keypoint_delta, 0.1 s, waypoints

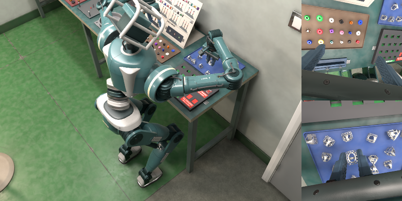R 258 1265 1263, -2 100 7, -72 -6 69, 22. L -48 1146 1500, 20 94 -27, 50 -33 -80, 110. Base. Camera 1343, -5 78 62, 100 7 0

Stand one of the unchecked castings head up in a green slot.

R487510478419479426432482425 L500500500 B500500500
